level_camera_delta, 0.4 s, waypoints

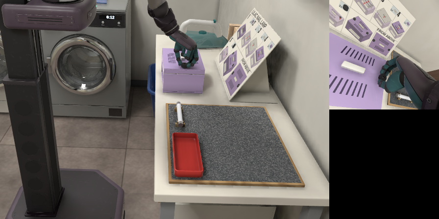R 107 559 1329, -1 100 0, 99 1 -17, 17, tips 17 30 124, 23 61 124, 5 63 124, -10 41 56, -22 41 51. Base. Camera 685, 3 50 86, 100 -5 0

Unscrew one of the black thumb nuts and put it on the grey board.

R498500499501378499485t498520493i499496499m500492497r499502499l501499500 B500500500
